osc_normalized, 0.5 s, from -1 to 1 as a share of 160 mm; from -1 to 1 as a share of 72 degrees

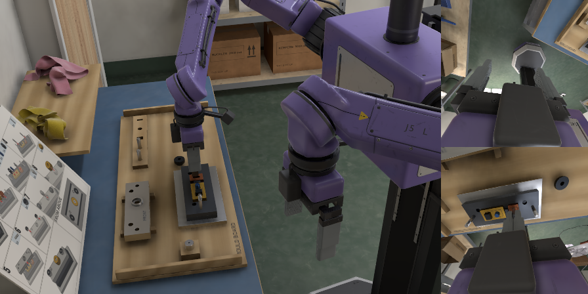R 450 -179 88, 0 0 -100, -22 -98 0, 5. L 401 286 269, 0 0 -100, 0 -100 0, 94. Base. Camera 707 806 837, -26 -78 -57, -94 35 -5

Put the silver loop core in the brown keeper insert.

[-0.003, 0.008, -0.036, 0.000, 0.000, 0.000, 1.00, 0.000, 0.000, 0.000, 0.000, 0.000, 0.000, -1.00, 0.000, 0.000, 0.000]
